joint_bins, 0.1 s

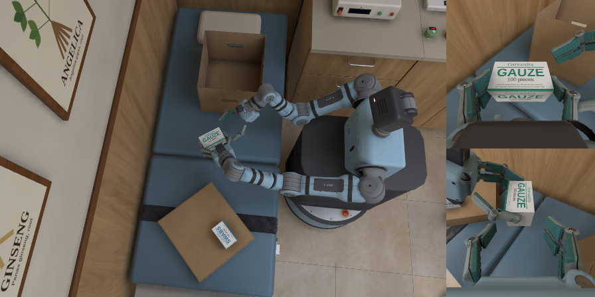R joints 52 -15 92 13 -99 162, 587 -29 818, 62 45 -64, 56 -83 -4, 90. L joints 67 -3 51 44 -79 -46, 651 27 808, 46 -71 -53, -83 -56 3, 99. Torso joints 70. Camera 523 546 2211, 5 -33 -94, -99 -10 -2

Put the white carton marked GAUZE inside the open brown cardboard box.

128 127 121 127 136 126 191 128 128 129 128 128 128 206 128
